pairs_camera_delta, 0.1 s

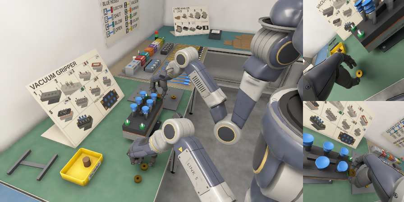R 33 -27 867, 0 82 57, -75 -38 55, 18, tips 14 29 124, 24 62 125, 6 62 125, -9 40 59, -21 40 53. L -28 215 679, -1 82 57, 92 23 -32, 37, tips 15 -21 125, 24 -73 126, 6 -73 126, -10 -40 66, -22 -39 59. Base. Camera 1411, 0 -82 -57

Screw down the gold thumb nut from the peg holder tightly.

R: position x=-1 y=+0 z=+0 rotation rx=+0.1 ry=+20.9 rz=+14.6 grip=-15 thumb thumb_x=+4 thumb_y=+21 thumb_z=-6 index index_x=-2 index_y=-9 index_z=-3 middle middle_x=+0 middle_y=-9 middle_z=-4 ring ring_x=+0 ring_y=+1 ring_z=-1 little little_x=+0 little_y=+0 little_z=-1 | L: position x=+0 y=+0 z=+0 grip=+1 thumb thumb_x=+0 thumb_y=+0 thumb_z=+0 index index_x=+0 index_y=+0 index_z=+0 middle middle_x=+0 middle_y=+0 middle_z=+0 ring ring_x=+0 ring_y=+0 ring_z=-1 little little_x=+0 little_y=+0 little_z=+0 | base forward=+0 left=+0 turn_left=+0.0
